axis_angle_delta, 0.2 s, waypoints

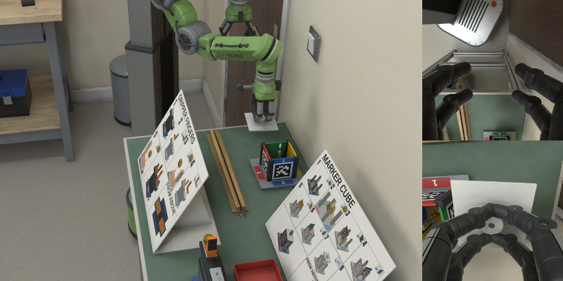R 400 -335 942, 0 0 -100, -47 88 0, 0, tips 20 -2 144, 18 5 144, -18 2 145, -18 -5 145. L 227 -36 1041, 0 0 -100, 88 47 0, 49, tips 18 33 146, 18 -33 146, -18 -33 146, -18 33 146. Base. Camera 697 -1882 2025, -23 76 -60, 95 30 2

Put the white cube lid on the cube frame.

right position: 1.3 -1.5 1.4; rotation: -0.42 0.90 0.08 0.1; thumb: -0.2 1.6 -1.0; index: 0.0 -2.4 -1.5; middle: 0.0 -2.6 -1.6; ring: 0.0 2.9 -1.8
left position: 0.0 0.0 0.0; gripper: 4.9; thumb: 0.0 0.0 0.0; index: 0.0 0.0 0.0; middle: 0.0 0.0 0.0; ring: 0.0 0.0 0.0
